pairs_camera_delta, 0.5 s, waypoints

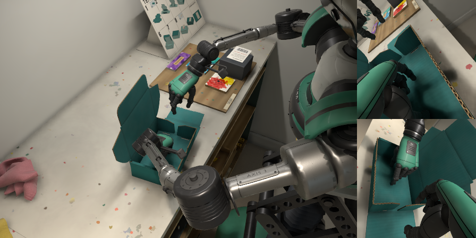R 11 -39 1173, -8 73 68, -78 38 -49, 31, tips 15 15 124, 15 78 125, 6 44 74, -10 40 66, -21 39 59. L -48 141 1131, -4 71 70, -35 65 -68, 43, tips 14 -8 123, 15 -89 124, 6 -43 74, -10 -40 66, -21 -39 60. Base. Camera 906, 2 -72 -70

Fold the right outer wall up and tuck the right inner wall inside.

R: position x=+6 y=-18 z=+17 rotation rx=+0.0 ry=-15.9 rz=-15.0 grip=+1 thumb thumb_x=+0 thumb_y=+0 thumb_z=+0 index index_x=+0 index_y=+0 index_z=+0 middle middle_x=+0 middle_y=+0 middle_z=+0 ring ring_x=+0 ring_y=+0 ring_z=+0 little little_x=+0 little_y=+0 little_z=+0 | L: position x=+0 y=+17 z=+8 rotation rx=-1.4 ry=+0.1 rz=+0.1 grip=-15 thumb thumb_x=-1 thumb_y=-6 thumb_z=+0 index index_x=+1 index_y=+12 index_z=+1 middle middle_x=+0 middle_y=+0 middle_z=+0 ring ring_x=+0 ring_y=+0 ring_z=+0 little little_x=+1 little_y=+0 little_z=+0
